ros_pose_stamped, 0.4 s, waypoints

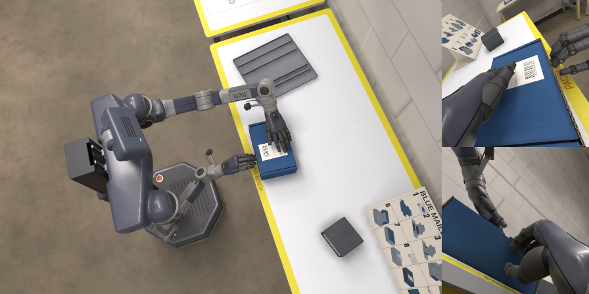R 473 -67 850, 95 -11 -29, 29 -4 96, 24, tips 15 27 125, 21 67 126, 4 66 125, -13 67 122, -28 68 109. L 588 8 866, -15 -14 -98, -17 98 -11, 28, tips 56 -104 74, 26 -140 101, 4 -153 102, -17 -144 97, -40 -123 85. Base. Camera 351 -514 2353, 0 34 -94, 95 -30 -10
right_pose: {position: {x: 0.4731, y: -0.0666, z: 0.8500}, orientation: {x: 0.602, y: 0.533, z: 0.396, w: 0.443}}
right_gripper: {position: 0.0244}
right_thumb: {thumb_x: 0.0148, thumb_y: 0.0270, thumb_z: 0.1246}
right_index: {index_x: 0.0206, index_y: 0.0667, index_z: 0.1258}
right_middle: {middle_x: 0.0044, middle_y: 0.0661, middle_z: 0.1254}
right_ring: {ring_x: -0.0125, ring_y: 0.0668, ring_z: 0.1216}
right_little: {little_x: -0.0275, little_y: 0.0685, little_z: 0.1092}
left_pose: {position: {x: 0.5877, y: 0.0075, z: 0.8660}, orientation: {x: 0.082, y: -0.991, z: 0.064, w: 0.083}}
left_gripper: {position: 0.0281}
left_thumb: {thumb_x: 0.0557, thumb_y: -0.1039, thumb_z: 0.0743}
left_index: {index_x: 0.0264, index_y: -0.1404, index_z: 0.1008}
left_middle: {middle_x: 0.0041, middle_y: -0.1535, middle_z: 0.1018}
left_ring: {ring_x: -0.0173, ring_y: -0.1444, ring_z: 0.0975}
left_little: {little_x: -0.0397, little_y: -0.1228, little_z: 0.0847}
base: {forward: 0.0000, left: 0.0000, turn_left: 0.000}

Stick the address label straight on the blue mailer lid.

right_pose: {position: {x: 0.4733, y: -0.0668, z: 0.8483}, orientation: {x: 0.598, y: 0.537, z: 0.399, w: 0.441}}
right_thumb: {thumb_x: 0.0149, thumb_y: 0.0265, thumb_z: 0.1243}
right_index: {index_x: 0.0206, index_y: 0.0666, index_z: 0.1259}
right_middle: {middle_x: 0.0045, middle_y: 0.0656, middle_z: 0.1252}
right_ring: {ring_x: -0.0128, ring_y: 0.0664, ring_z: 0.1216}
right_little: {little_x: -0.0275, little_y: 0.0687, little_z: 0.1092}
left_pose: {position: {x: 0.5519, y: 0.0105, z: 0.8583}, orientation: {x: 0.080, y: -0.991, z: 0.064, w: 0.084}}
left_thumb: {thumb_x: 0.0557, thumb_y: -0.1039, thumb_z: 0.0742}
left_index: {index_x: 0.0271, index_y: -0.1431, index_z: 0.0971}
left_middle: {middle_x: 0.0041, middle_y: -0.1536, middle_z: 0.1016}
